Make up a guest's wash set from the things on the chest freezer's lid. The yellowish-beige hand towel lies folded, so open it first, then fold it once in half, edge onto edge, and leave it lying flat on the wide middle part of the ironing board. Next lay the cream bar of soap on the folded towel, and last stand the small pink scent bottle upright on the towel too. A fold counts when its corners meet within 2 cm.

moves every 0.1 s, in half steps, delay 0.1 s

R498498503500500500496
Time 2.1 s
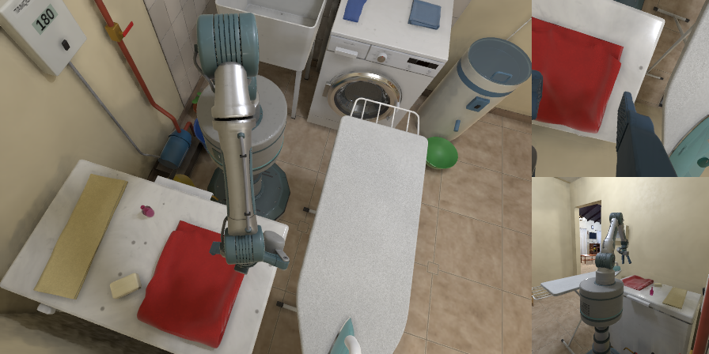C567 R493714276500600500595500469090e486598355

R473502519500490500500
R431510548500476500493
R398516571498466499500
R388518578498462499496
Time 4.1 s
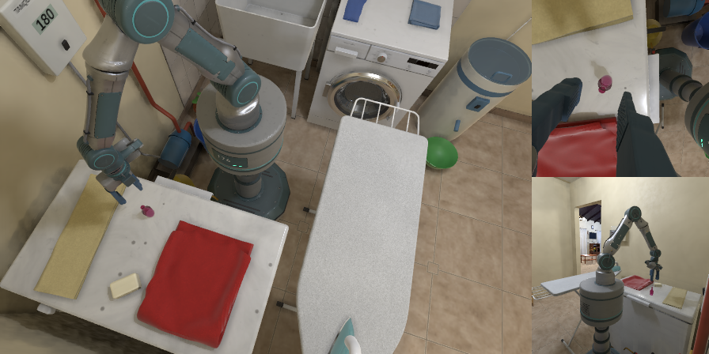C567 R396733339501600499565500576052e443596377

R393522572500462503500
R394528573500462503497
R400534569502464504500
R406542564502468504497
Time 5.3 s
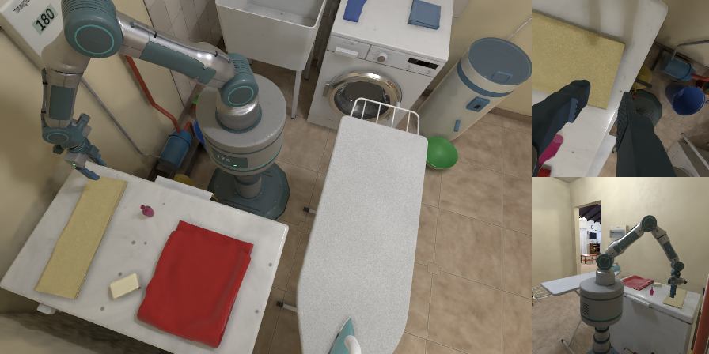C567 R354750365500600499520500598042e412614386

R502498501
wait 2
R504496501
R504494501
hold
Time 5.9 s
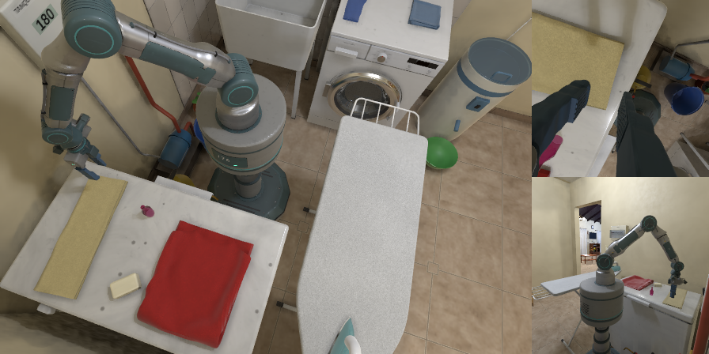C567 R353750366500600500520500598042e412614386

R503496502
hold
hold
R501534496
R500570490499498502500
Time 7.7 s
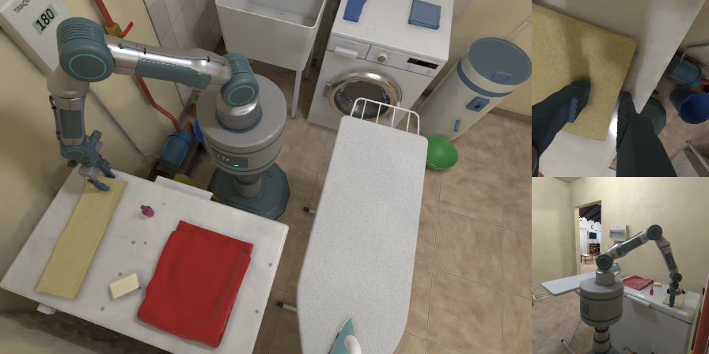C567 R352772363500600498519502598041e401629381

R499504472502500501469
R499504474
R498502473500498500489
R501502483
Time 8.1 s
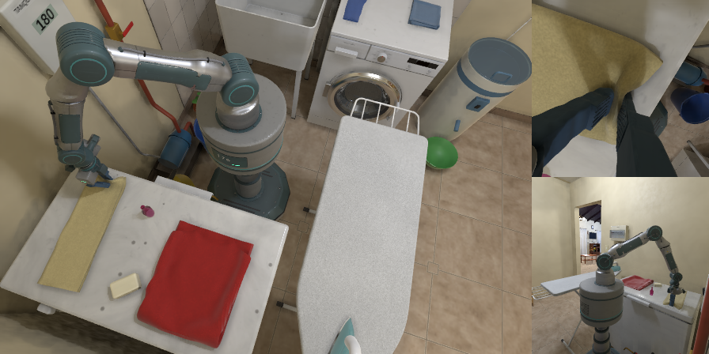C567 R352772358499600499519501598011e402630378

hold
hold
R504502498
hold
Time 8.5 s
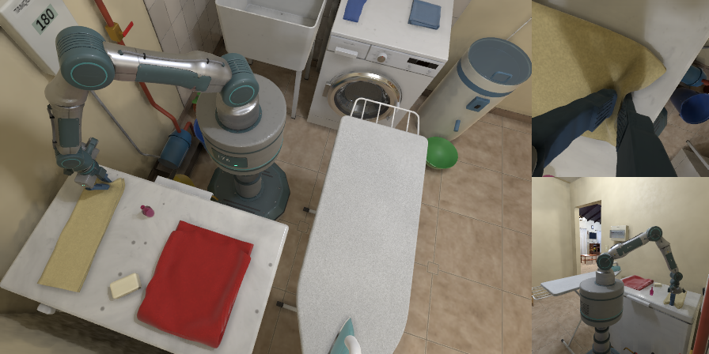C567 R351772356500600500519500598007e402630377

hold
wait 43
R503496500
R502474494
R500448490500500500500
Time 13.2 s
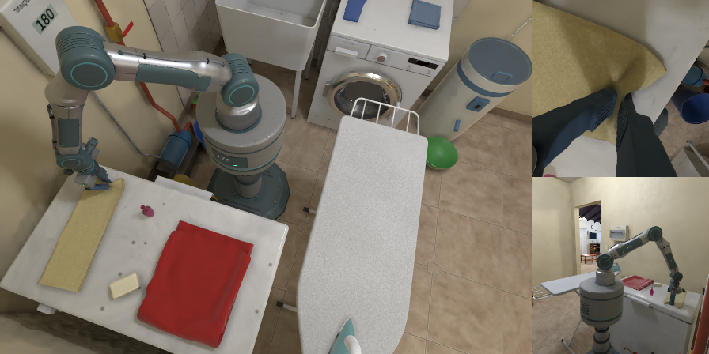C567 R351772356500600499519501598007e402630377

R498428489
R500432490
R500456493
hold
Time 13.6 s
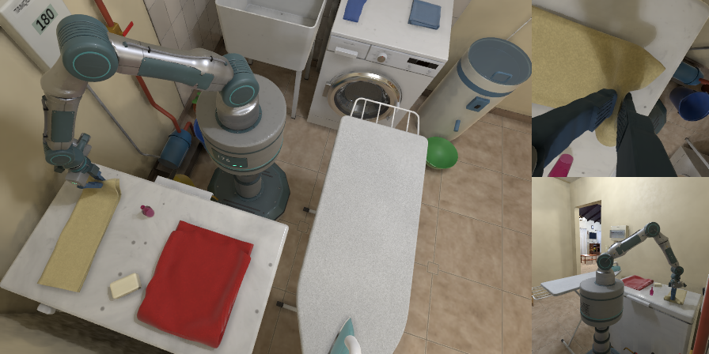C567 R351760353500600500519500598007e407623378

R502496501
R502496501500500500500
R503496502
hold
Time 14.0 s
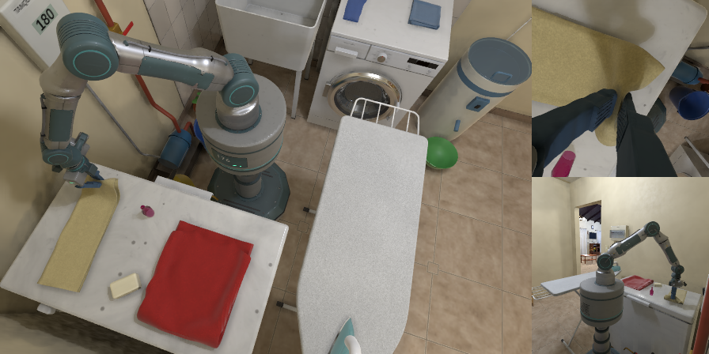C567 R351759353500600500519500598007e407622378

hold
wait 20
R500444487499500502500
R497392475498500503500
R494356468496500505500
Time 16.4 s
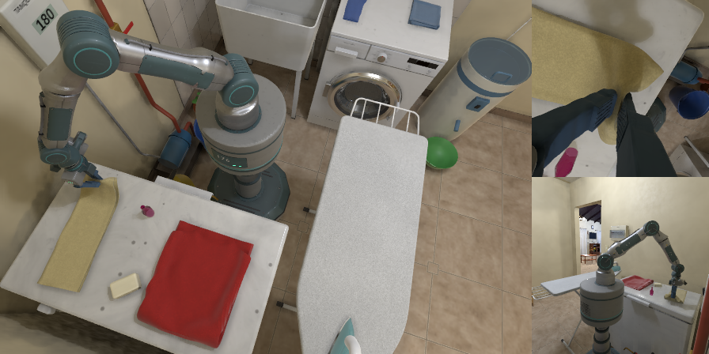C567 R350753351499600500519501598007e409621378

R496362469498500503500
R493362470498500503500
R494364468498500503500
R496362469498500503500
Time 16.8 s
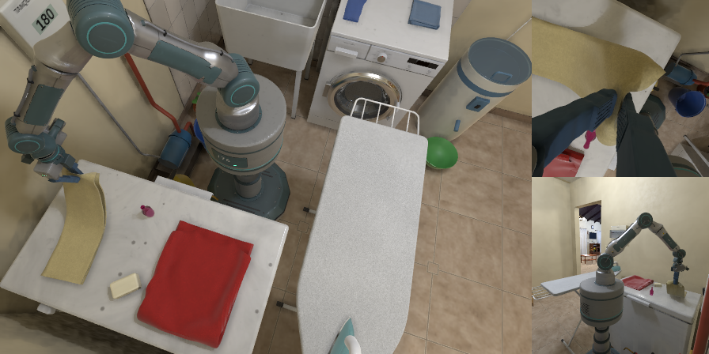C567 R349729346497600498519502598007e421608381

R496362469498500503500
R495362471498500503500
R495364471496500502500
R495362471496500502500
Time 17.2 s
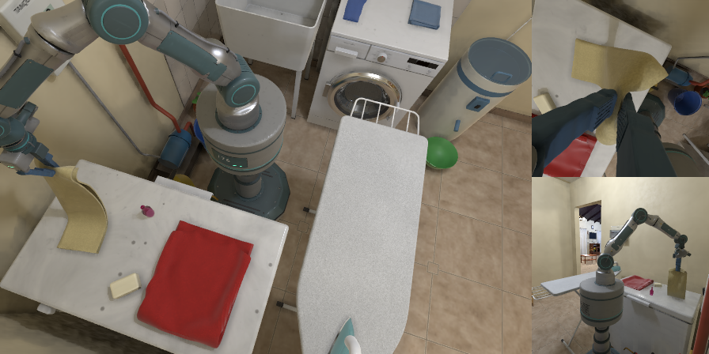C567 R348702340494600497519504598007e430601383

R496362472496500505500
R497362480
R500360487496500505500
R506360492496500505500
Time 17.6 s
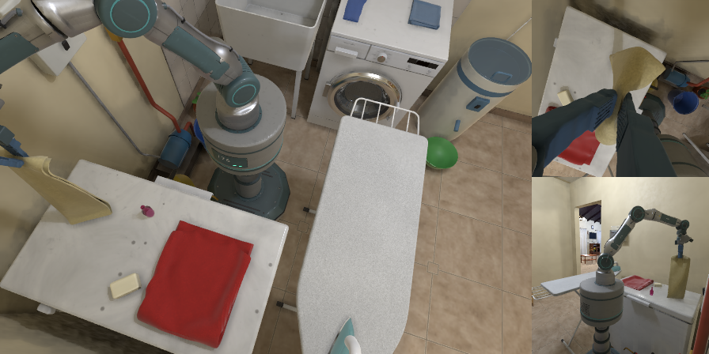C567 R347671334491599495519506598007e435598384

R520368490496500505500
R557402471496500502500
R596440450496500499500
R624474436497500498500
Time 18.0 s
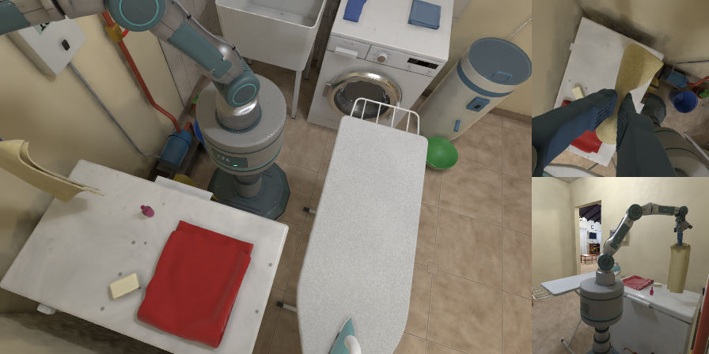C567 R354648330489599492519510598007e440595385

R634488433498502496500
R634498433496502495500
R631500434496502495500
R631498434496502495500
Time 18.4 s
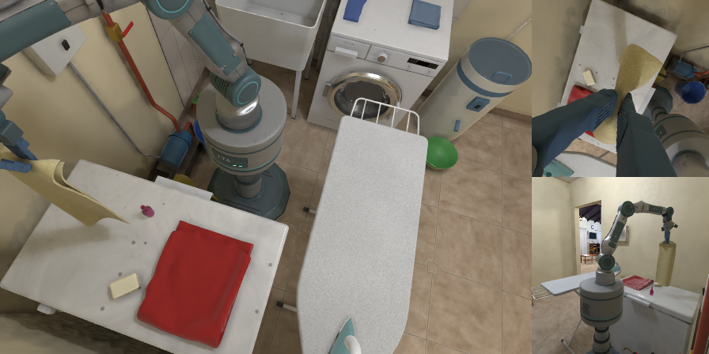C567 R377646318490599492520510598007e454589386

R632498432496502495500
R632498432496502495500
R631498434495502494500
R632498435
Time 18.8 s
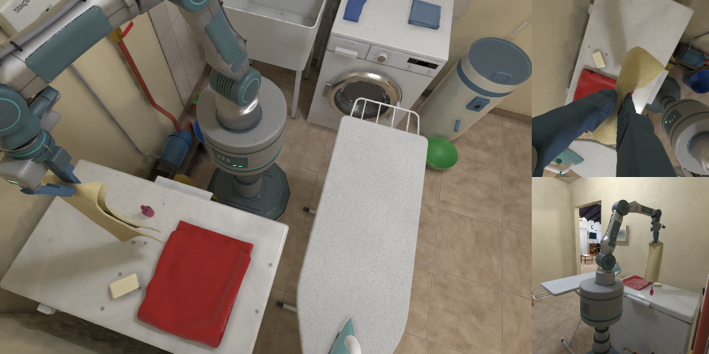C567 R406646304492599490522511597007e464586387

R634498439496502495500
R638498441496504495500
R638498447
R640500451496502495500
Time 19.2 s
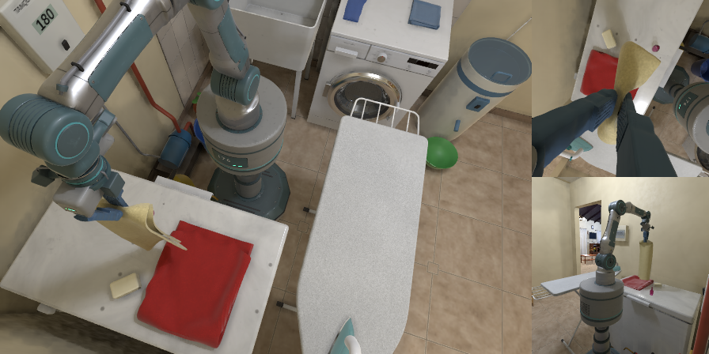C567 R433646292494599489524512596007e471585387

R641500454498502493500
R640498458498502493500
R640498461498502493500
R642500465498502493500
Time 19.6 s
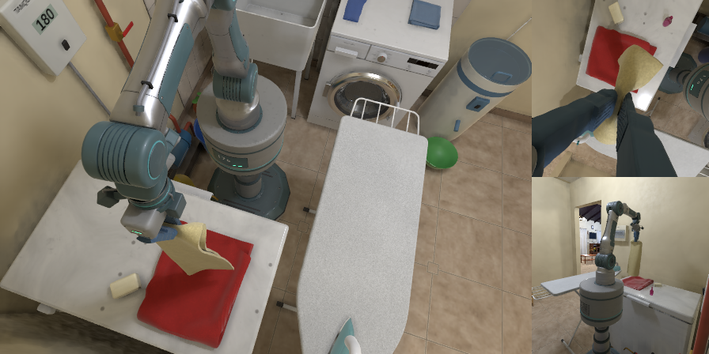C567 R461646283496599488525513596007e477586385

R635500472
R589500482498502496500
R536498495
hold
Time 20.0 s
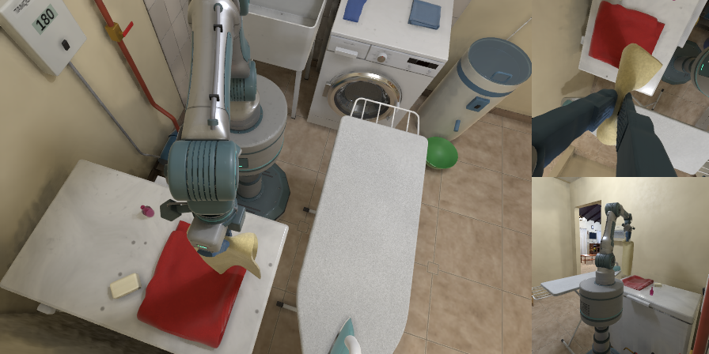C567 R483646278498599487526513596007e482586381

hold
hold
hold
R498498503
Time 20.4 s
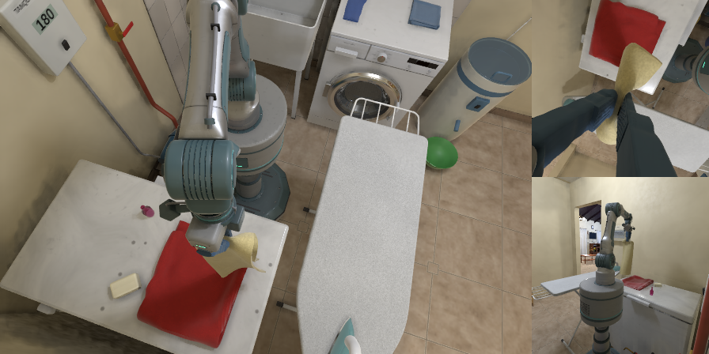C567 R483646278499599487526513596007e482586381

R496498502
hold
hold
hold
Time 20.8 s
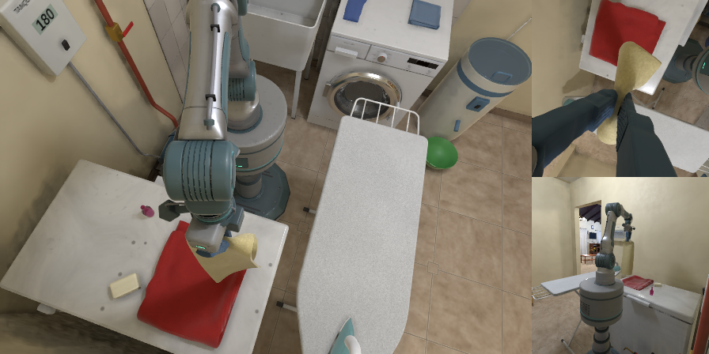C567 R482646278499599487526513596007e482586381

hold
R554498496500502497500
R610498488
R647498481501502496500
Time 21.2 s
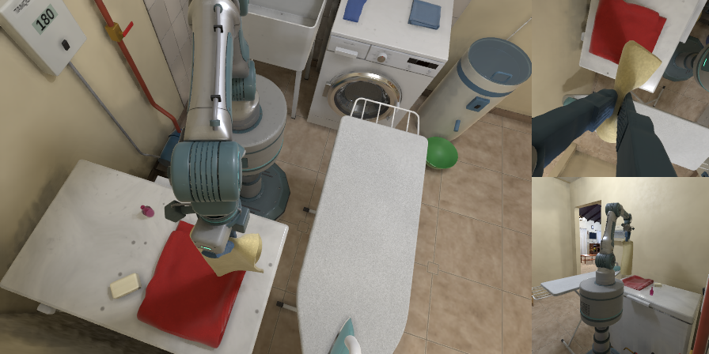C567 R485646278500599487527513595007e483587381

R650498481501502496500
R645496482500504493500
R643498483
R644498486499502494500
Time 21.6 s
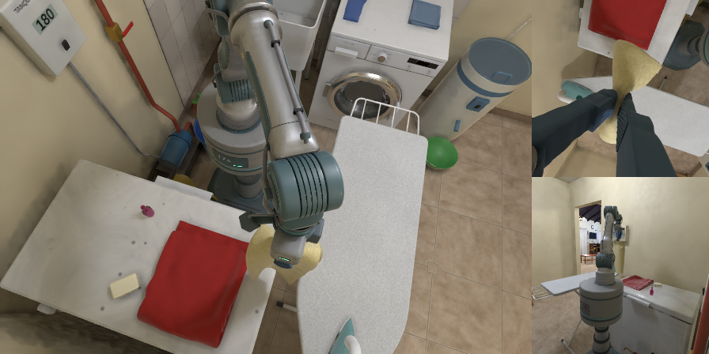C567 R515646274501599488529511595007e491589374

R645500487499502494500
R643502493500502493500
R643506501
R641510509502502497500
